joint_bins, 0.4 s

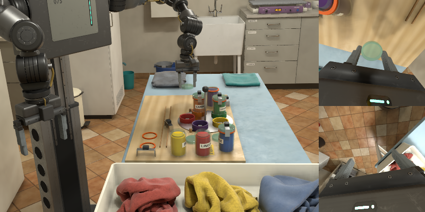R joints -59 139 30 105 -47 13 147, 498 -397 1068, 0 0 -100, 0 100 0, 110. L joints 77 91 -114 121 -56 -18 -112, 250 529 940, 1 0 -100, -72 -70 0, 58. Torso joints 885. Base. Camera 1371 -865 1522, -64 68 -36, 74 68 -4

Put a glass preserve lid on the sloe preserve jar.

129 127 128 130 128 127 128 255 145 100 156 98 92 155 138 113 128 128 128 128
